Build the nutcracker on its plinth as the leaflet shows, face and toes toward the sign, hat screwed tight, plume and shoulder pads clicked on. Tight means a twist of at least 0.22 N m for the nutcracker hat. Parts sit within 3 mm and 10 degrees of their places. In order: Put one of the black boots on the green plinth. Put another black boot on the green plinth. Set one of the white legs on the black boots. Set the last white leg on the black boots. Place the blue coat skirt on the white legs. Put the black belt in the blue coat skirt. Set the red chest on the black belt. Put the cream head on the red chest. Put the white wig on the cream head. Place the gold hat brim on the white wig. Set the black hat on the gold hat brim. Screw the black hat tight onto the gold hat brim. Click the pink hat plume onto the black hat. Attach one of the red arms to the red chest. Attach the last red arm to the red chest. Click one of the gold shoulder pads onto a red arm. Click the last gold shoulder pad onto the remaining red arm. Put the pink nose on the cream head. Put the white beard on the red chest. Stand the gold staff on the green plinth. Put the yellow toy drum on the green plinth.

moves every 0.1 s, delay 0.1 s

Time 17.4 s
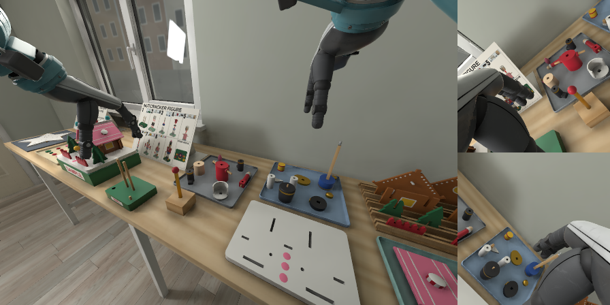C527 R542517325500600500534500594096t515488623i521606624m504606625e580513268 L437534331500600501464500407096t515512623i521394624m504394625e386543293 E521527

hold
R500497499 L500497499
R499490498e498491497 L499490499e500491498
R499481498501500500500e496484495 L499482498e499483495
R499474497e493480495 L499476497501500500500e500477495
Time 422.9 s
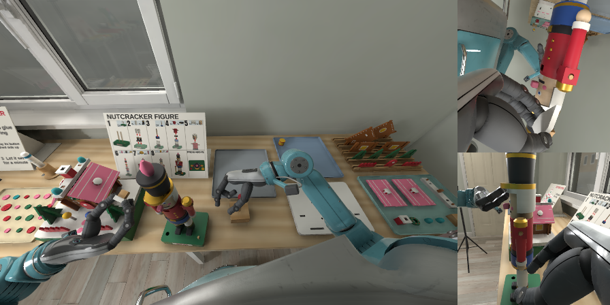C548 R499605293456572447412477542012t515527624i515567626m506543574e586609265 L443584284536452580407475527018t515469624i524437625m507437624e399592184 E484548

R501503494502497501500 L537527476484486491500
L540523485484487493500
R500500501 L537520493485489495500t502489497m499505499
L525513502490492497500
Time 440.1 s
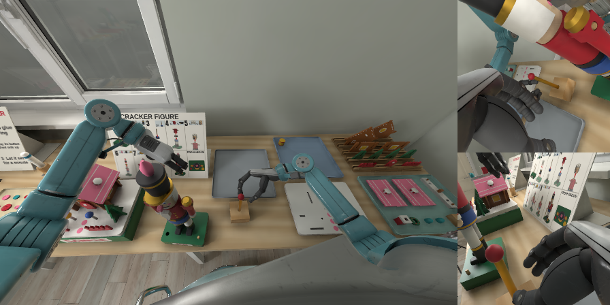C548 R517630315447558438424500565030t515524624i524570625m506569625e591607265 L459600325520595524412507547036t515478624i524428625m506428625e407581267 E484548

L504499504506510503500
hold
L501500501501502500500
hold
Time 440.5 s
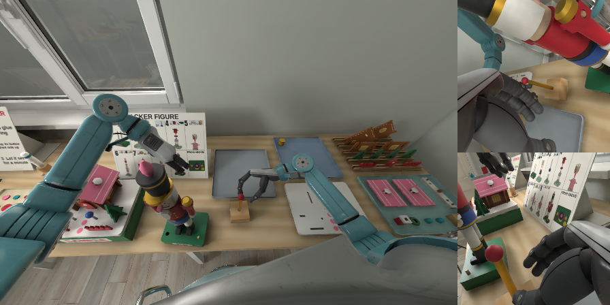C548 R517630315447558438424500565030t515524624i524570625m506569625e591607265 L460600327520594528419499558036t515478624i524428625m506428625e409579270 E484548

hold
R500506500495501505500
R499511499490501509500
R497511497488500511500
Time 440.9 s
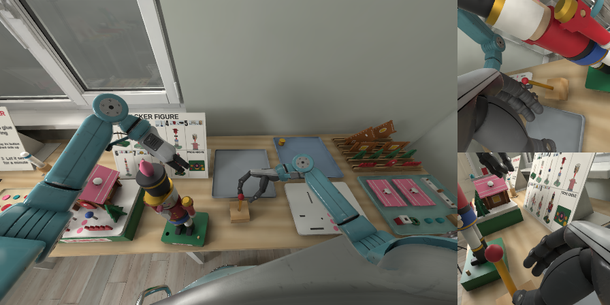C548 R517631315445555437424500565030t515524624i524570625m506569625e590608265 L460600327520594528419500559036t515478624i524428625m506428625e409579270 E484548

R496509494489500511500
R494507492491500509500
R493506490493500506500
R492504491496500503500
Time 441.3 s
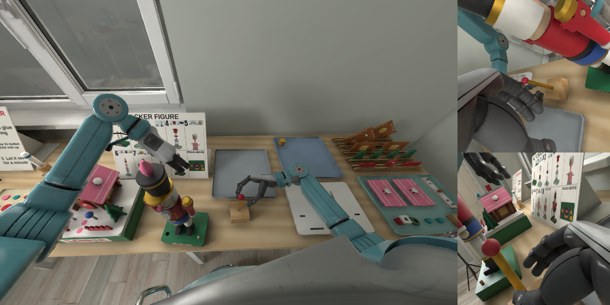C548 R515634313439537430425499566030t515524624i524570625m506569625e585610264 L460600327520594528419500559036t515478624i524428625m506428625e409579270 E484548

R494503493
hold
R499501499t500503500i500497500m500497500
R499501500t500505500i500495500m500495500
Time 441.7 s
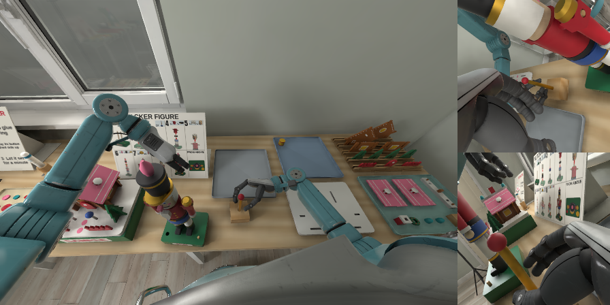C548 R513635310437531428425499566030t515524624i524570625m506569625e584611262 L460600327520594528419500558036t515478624i524428625m506428625e409579270 E484548

R499501499i500495500m500495500
Rt500505500i500495500m500495500
Rt500504500i500495500m500495500
Rt500504500i500495500m500495500
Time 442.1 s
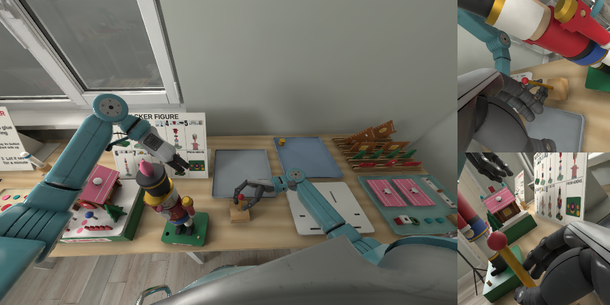C548 R512636310437531428424499566020t515529624i524564625m506563626e583611262 L460600327520594528419500558036t515478624i524428625m506428625e409579270 E484548

Rt500504500i500494500m500494500
R500497500t500504500i500494500m500494500
R500495500t500504500i500494500m500494500
R500492500t500499500i500494500m500500499
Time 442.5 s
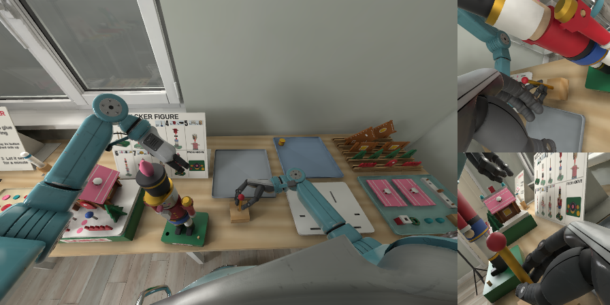C548 R512635309437531428424499566009t515533625i524557626m506557626e583611262 L460600327520594528419500558036t515478624i524428625m506428625e409579270 E484548

R500489500t500504499i500498499m500497498
R500486500t501510497i499497498m500496497
R500483500t502515496i499497498m500494498
R500481501i499496498
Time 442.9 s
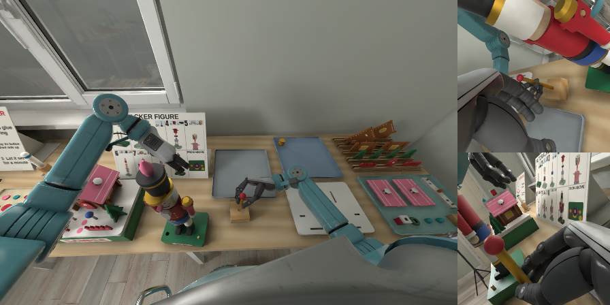C548 R512632309438531428425499566008t515532625i524555626m506556625e585610262 L460600327520594528419500558036t515478624i524428625m506428625e409579270 E484548

R501482501t501513496i499495498m499494498
R500489501i498494498m499493497
R500496500
hold
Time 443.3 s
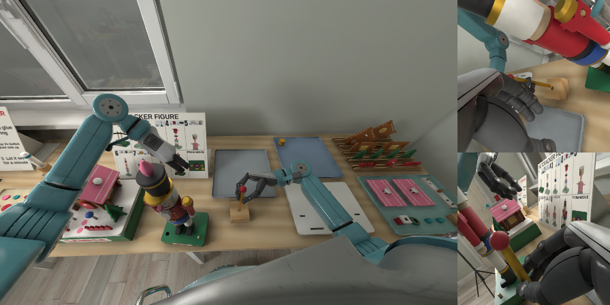C548 R512624310438531428425499566006t516534624i524556625m506556626e586610262 L460600327520594528419500558036t515478624i524428625m506428625e409579270 E484548

hold
R493491502
R484484506501500500500
R469488512
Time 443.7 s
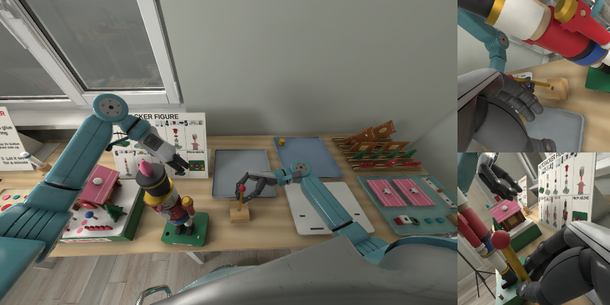C548 R511622310437531428424499566006t516534624i523556626m506556626e586610263 L460600327520594528419500558036t515478624i524428625m506428625e409579270 E484548

R456498517502500500500
R450504519502500499500
R449506519
R449506518502501499500
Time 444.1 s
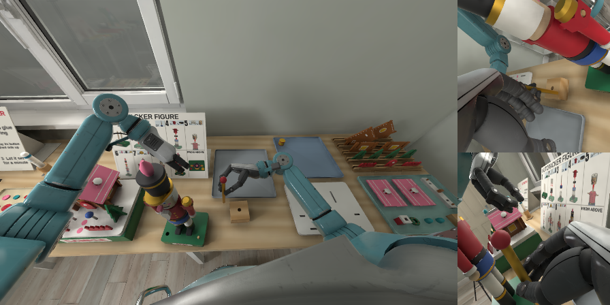C548 R497620315438533429424498565006t516534624i523556626m506556626e575611271 L460600327520594528419500558036t515478624i524428625m506428625e409579270 E484548

R449507518e472491529
R450507519502501500500e479485535
R454508519502501499500e475484532 L500500500
R462507516502501499500e472488522
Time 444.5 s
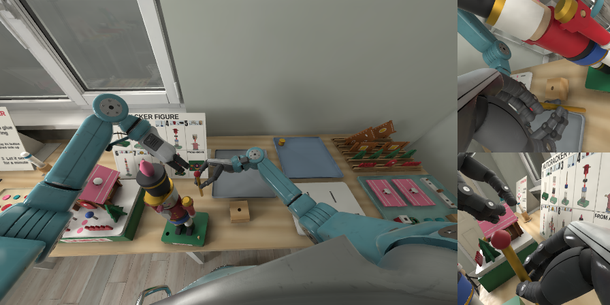C548 R473623324438534429424497565006t516534624i523556626m506556626e562607284 L460600327520594528419500558036t515478624i524428625m506428625e409579270 E484548

R471505512
R485503506
R496501502
hold
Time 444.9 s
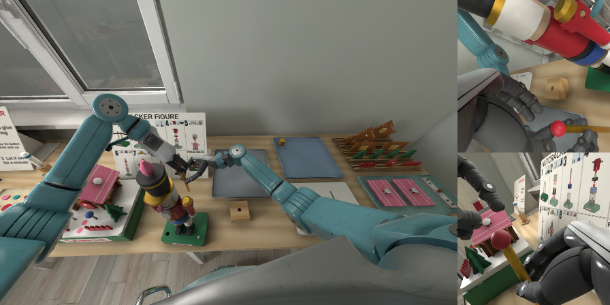C548 R460625329438536430424497565006t516534624i523556626m506556626e552603291 L460600327520594528419500558036t515478624i524428625m506428625e409579270 E484548

R500501500501500500500
hold
R500500500
L500502500
